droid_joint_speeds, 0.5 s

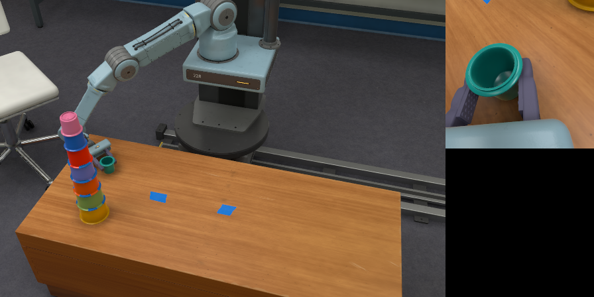R joints 42 99 -11 46 43 110 -3, 575 -288 419, 48 83 -29, 86 -50 0, 42. Torso joints 303. Base. Camera 1643 444 1582, -73 -19 -66, -26 97 0

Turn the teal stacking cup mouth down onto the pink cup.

[-0.04, -0.31, -0.03, 0.41, 0.00, 0.03, -0.18, 0.45, 0.008, 0.000, 0.000, 0.000]
